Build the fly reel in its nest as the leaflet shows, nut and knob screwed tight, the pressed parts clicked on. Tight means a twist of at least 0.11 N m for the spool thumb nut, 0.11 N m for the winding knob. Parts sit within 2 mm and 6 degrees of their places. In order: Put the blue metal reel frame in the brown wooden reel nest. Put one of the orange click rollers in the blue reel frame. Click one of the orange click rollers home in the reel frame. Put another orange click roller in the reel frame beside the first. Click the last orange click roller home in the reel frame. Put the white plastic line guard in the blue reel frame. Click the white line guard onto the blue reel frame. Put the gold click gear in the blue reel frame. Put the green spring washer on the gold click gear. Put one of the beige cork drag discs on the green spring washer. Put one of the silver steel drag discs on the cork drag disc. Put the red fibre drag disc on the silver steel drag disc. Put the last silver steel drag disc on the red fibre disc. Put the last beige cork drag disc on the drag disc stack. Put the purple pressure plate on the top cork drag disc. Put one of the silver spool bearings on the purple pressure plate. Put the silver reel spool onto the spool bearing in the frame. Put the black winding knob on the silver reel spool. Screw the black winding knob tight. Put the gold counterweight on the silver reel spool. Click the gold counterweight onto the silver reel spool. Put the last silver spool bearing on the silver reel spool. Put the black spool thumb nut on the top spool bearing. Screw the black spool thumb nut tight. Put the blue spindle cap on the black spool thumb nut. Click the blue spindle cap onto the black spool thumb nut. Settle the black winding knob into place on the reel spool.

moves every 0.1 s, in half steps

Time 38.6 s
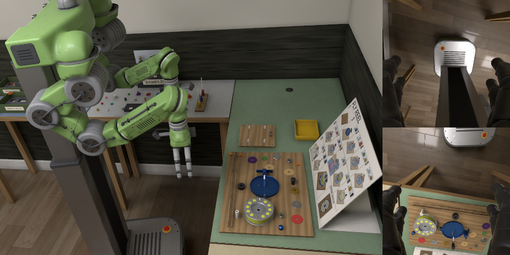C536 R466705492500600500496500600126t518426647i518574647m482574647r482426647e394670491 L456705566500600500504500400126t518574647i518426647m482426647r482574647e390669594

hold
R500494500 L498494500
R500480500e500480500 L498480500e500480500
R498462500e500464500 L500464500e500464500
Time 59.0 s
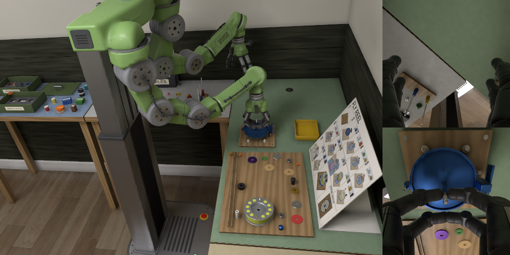C536 R541739579500600500599500484002t518490630i518508631m482505629r482495629e476688539 L532713668500600500554500416126t518574647i518426647m482426647r482574647e474674624

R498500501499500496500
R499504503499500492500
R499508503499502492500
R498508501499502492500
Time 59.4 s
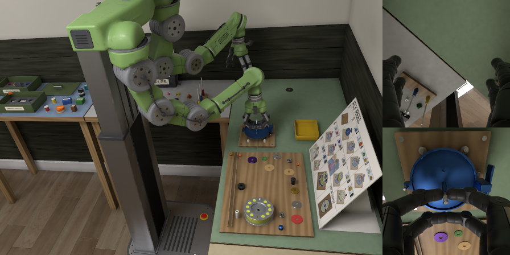C536 R542741580505600499599495484002t518490630i518508631m482505629r482495629e475690539 L532713668500600500554500416126t518574647i518426647m482426647r482574647e474674624

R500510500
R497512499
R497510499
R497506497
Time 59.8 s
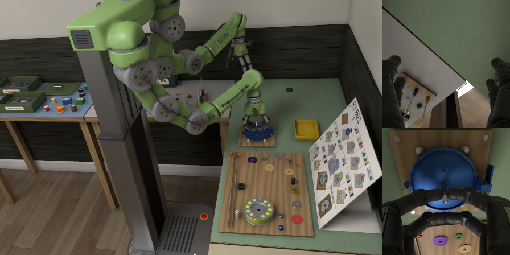C536 R542743580506600499598494483002t518490630i518508631m482505629r482495629e474694539 L533713668500600500554500416126t518574647i518426647m482426647r482574647e474674624

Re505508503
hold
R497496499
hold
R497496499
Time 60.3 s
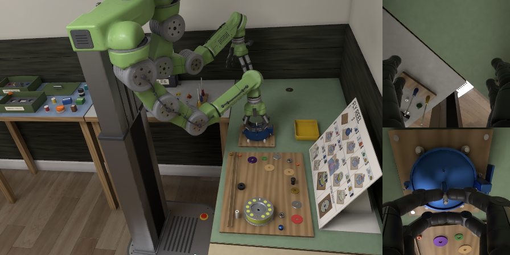C536 R542743580506600499598494483002t518490630i518508631m482505629r482495629e474695539 L532713668500600500554500416126t518574647i518426647m482426647r482574647e474674624

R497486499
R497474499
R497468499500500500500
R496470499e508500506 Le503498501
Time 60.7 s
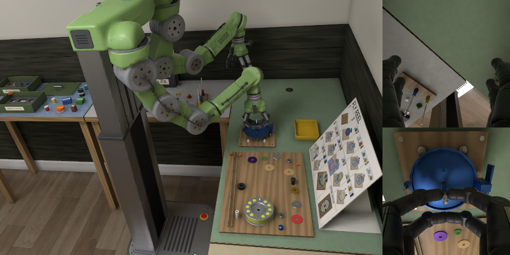C536 R542739580506600499598494484002t518490630i518508631m482505629r482495629e474694539 L532713668500600500554500416126t518574647i518426647m482426647r482574647e474674624

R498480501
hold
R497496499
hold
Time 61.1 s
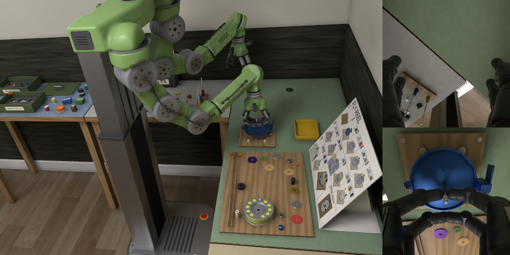C536 R542737580506600499598494484002t518490630i518508631m482505629r482495629e475695540 L533713668500600500554500416126t518574647i518426647m482426647r482574647e473674624

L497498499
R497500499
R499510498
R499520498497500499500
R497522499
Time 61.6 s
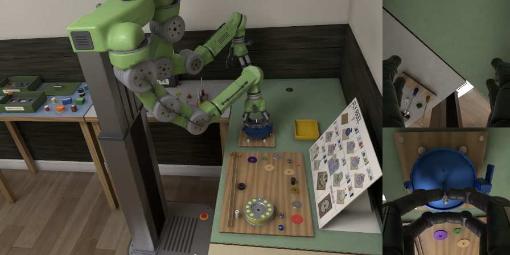C536 R542740580506600498598494484002t518490630i518508631m482505629r482495629e475695540 L532713668500600500554500416126t518574647i518426647m482426647r482574647e474674624

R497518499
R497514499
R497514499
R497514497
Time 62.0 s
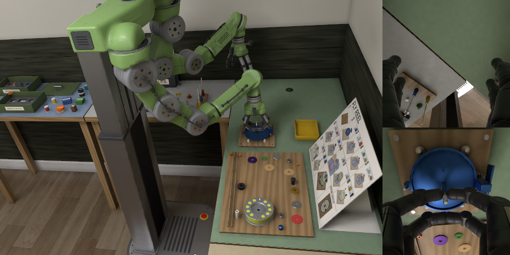C536 R542744580506600498598493484002t518490630i518508631m482505629r482495629e474696539 L532713668500600500554500416126t518574647i518426647m482426647r482574647e474674624

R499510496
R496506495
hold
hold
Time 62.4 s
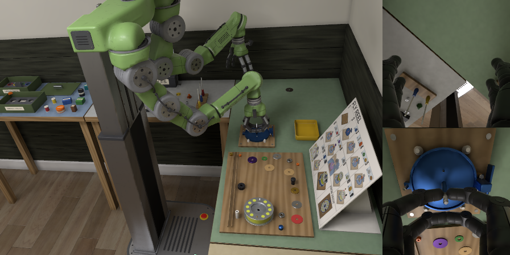C536 R542745580507600498598493484002t518490630i518508631m482505629r482495629e474696539 L533713668500600500554500416126t518574647i518426647m482426647r482574647e474674624

R497500497t500507496i500487492m500490494r500510494
Rt500499500i500499500m500499500r500501500
Ri500501500m500501500r500499500
Rt500498500i500502500m500501500r500499500
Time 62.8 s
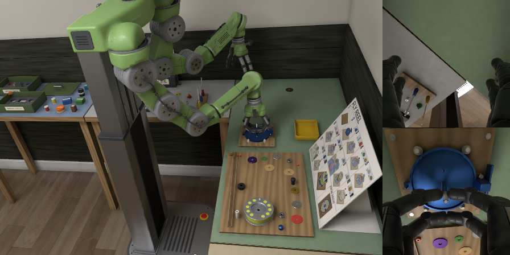C536 R542745580507600498598493484005t518488631i518509632m482507630r482493630e474696539 L533713668500600500554500416126t518574647i518426647m482426647r482574647e473674624

Rt500498499i500502499m500501499r500499499
Rt500497499i500502499m500502499r500498499
Rt500496500i500507499m500507500r500493500
Rt500498501i500506500m500507501r500493501
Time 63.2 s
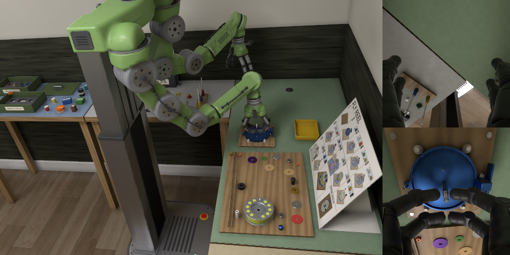C536 R542745579507600498598493484014t518485630i518514631m482511629r482489629e474697539 L532713668500600500554500416126t518574647i518426647m482426647r482574647e474674624

Ri500503500r500494501
Rm500503501
hold
hold
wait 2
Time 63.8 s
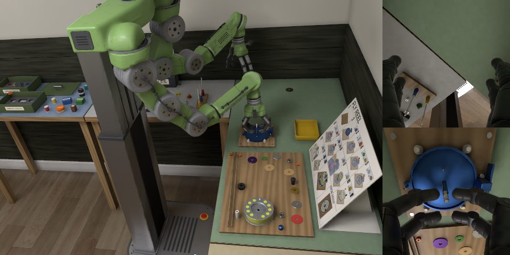C536 R542745579507600498598493484015t518484631i518516631m482515630r482485630e474697539 L532713668500600500554500416126t518574647i518426647m482426647r482574647e474674624

R505498490499492498500t500497500i500503500m500503501r500497501
R511498482497482499500
R515498476498478501500m500503500r500497500
R515498476498478501500
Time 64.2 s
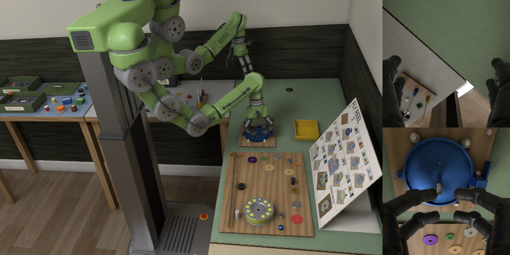C536 R544745576507600497600493496021t518482631i518518631m482518631r482482631e475696538 L532713668500600500554500416126t518574647i518426647m482426647r482574647e474674624

R518498473498474501500
R522498470496468501500
R524498465496466499500
R525500462496464499500
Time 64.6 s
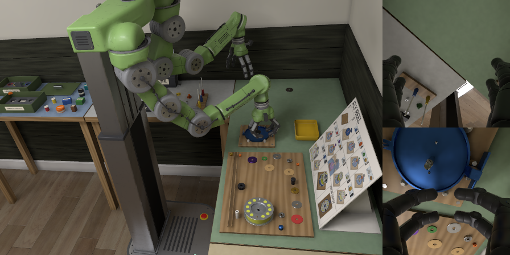C536 R549746570507600496598494519021t518482631i518519631m482519631r482482630e477695536 L533713668500600500554500416126t518574647i518426647m482426647r482574647e474674624

R525500462496462499500
R526498464496462499500
R525498462496462499500
R527498461495462497500
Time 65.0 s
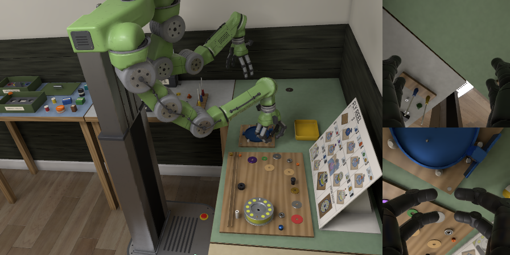C536 R556746562508600495589495546021t518482631i518519631m482519631r482482630e480694534 L532713668500600500554500416126t518574647i518426647m482426647r482574647e474674624

R525500462493462498500
R525500462495464497500
R525498462495464497500
R525498462495462497500
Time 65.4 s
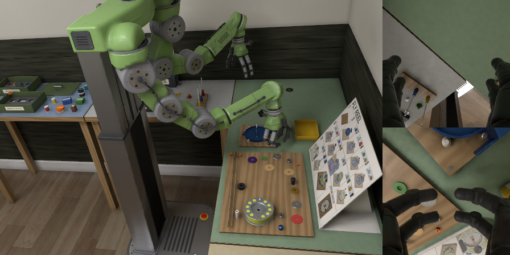C536 R562746554511599494573496568021t518482631i518519631m482519631r482482630e482694531 L532713668500600500554500416126t518574647i518426647m482426647r482574647e474674624

R525498462495462497500
R525498462497462497500
R525498462497464497500
R525498462497464497500
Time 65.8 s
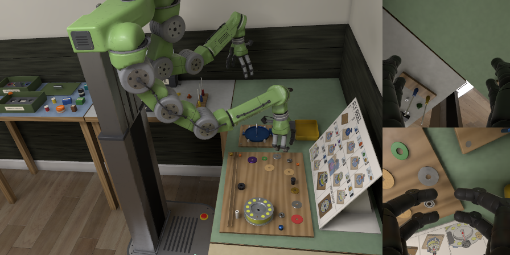C536 R568746546514599495552497585021t518482631i518519631m482519631r482482630e484693528 L532713668500600500554500416126t518574647i518426647m482426647r482574647e474674624

R525498462497462497500
R525500462496462495500
R525500462496462495500
R525498462496464495500
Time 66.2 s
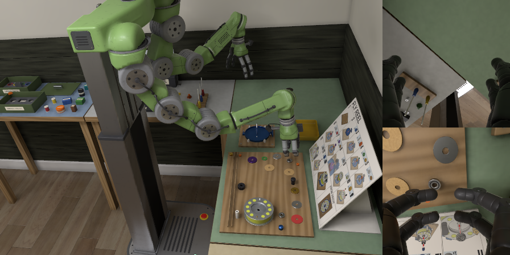C536 R573746540517598497529498596021t518482631i518519631m482519631r482482630e487692525 L532713668500600500554500416126t518574647i518426647m482426647r482574647e473674624

R525498462496464495500
R522498465499466496500
R518500471499472496500
R515498476499476496500
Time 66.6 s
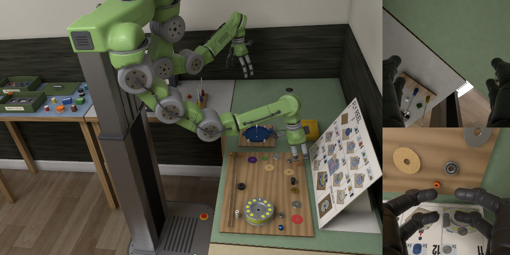C536 R579746532520598500504499600021t518482631i518519631m482519631r482482630e489690522 L533713668500600500554500416126t518574647i518426647m482426647r482574647e473674624

R513498477499478496500
R514498479499480498500
R508500485499488498500
hold
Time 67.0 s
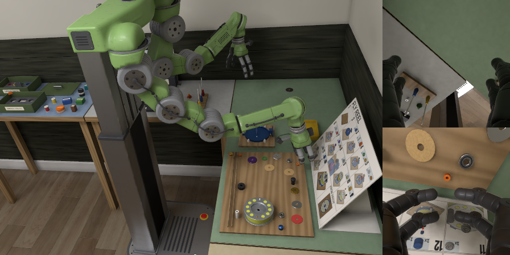C536 R581746529522598502492500600021t518482631i518519631m482519631r482482630e491689520 L532713668500600500554500416126t518574647i518426647m482426647r482574647e473674624

hold
hold
R494510502e500488500
R492524503501498502500e501490502
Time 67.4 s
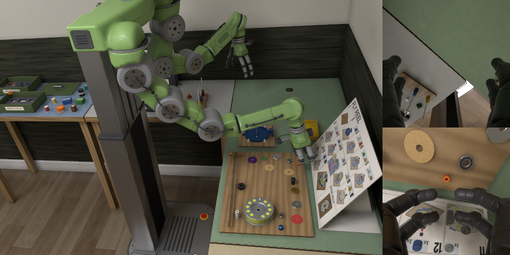C536 R581747529522598502492500600021t518482631i518519631m482519631r482482630e490689520 L532713668500600500554500416126t518574647i518426647m482426647r482574647e473674624

R494532500
R496532499
R497522499
R496516499
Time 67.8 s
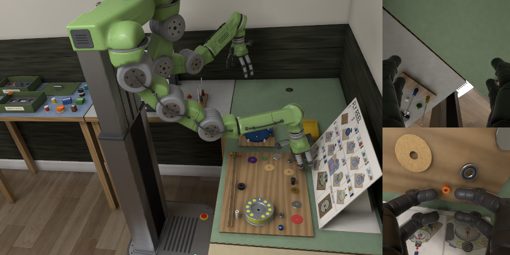C536 R580754529521598502491500600021t518482631i518519631m482519631r482482630e490688520 L533713668500600500554500416126t518574647i518426647m482426647r482574647e473674624

R497506499
hold
hold
Rt500504500i500497500m500497500r500503500
Rt500507500i500495500m500495500r500505500
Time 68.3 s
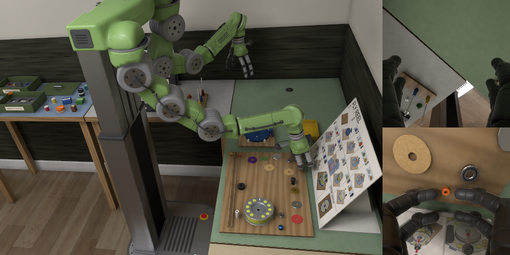C536 R580754529521598502491500600020t518482631i518518631m482518631r482482630e490689520 L532713668500600500554500416126t518574647i518426647m482426647r482574647e473674624

Ri500495500m500495500
Ri500495500m500495500r500505500
Rt500503500i500495500m500495500r500505500
Ri500495500m500495500r500505500
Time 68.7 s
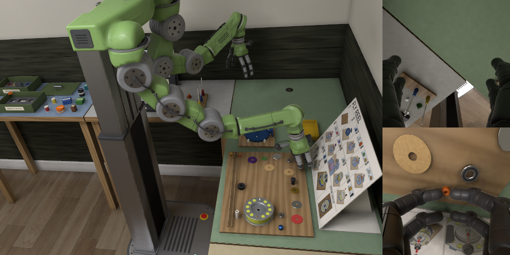C536 R580754529521598502491500600008t518488631i518513631m482513631r482487631e490689520 L532713668500600500554500416126t518574647i518426647m482426647r482574647e473674624

Rt500503500i500495500m500495500r500505500
Rt500499499i500499499m500495500r500505500
Rt500499499m500495500r500505500
Rt500503498i500495497m500497498r500503498
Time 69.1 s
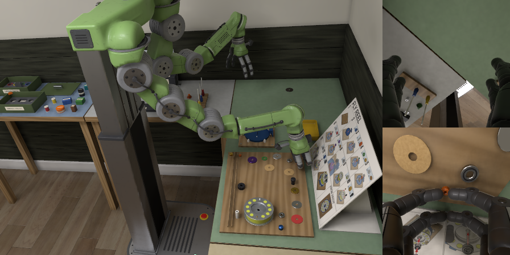C536 R580754529521598502491500600006t518489631i518510631m482507631r482493631e490689520 L532713668500600500554500416126t518574647i518426647m482426647r482574647e473674624

Rt500506497i500491495m500494495r500506495
Rt500508495i500488493m500491493r500509493
hold
Ri500487493r500508495
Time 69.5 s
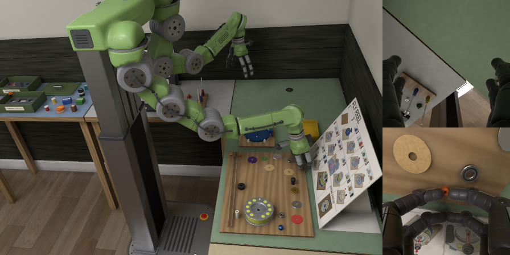C536 R580754529521598502491500600005t518489631i518510631m482506629r482494629e490689520 L532713668500600500554500416126t518574647i518426647m482426647r482574647e473674624

hold
Rt500508496
hold
R497498499
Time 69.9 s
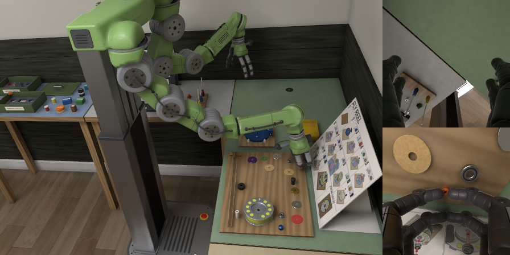C536 R580754529521598502491500600005t518489631i518510631m482506629r482494629e490689520 L532713668500600500554500416126t518574647i518426647m482426647r482574647e473674624

R497492499
R496482501
R491472511500496500500
R484466527500490500500
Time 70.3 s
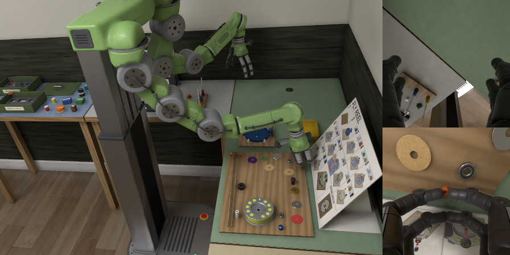C536 R580751530521598502490500600005t518489631i518510631m482506629r482494629e490689520 L533713668500600500554500416126t518574647i518426647m482426647r482574647e473674624

R470464550500482500500
R458464571500474500500
R451468586500468500500
R448470591501466502500
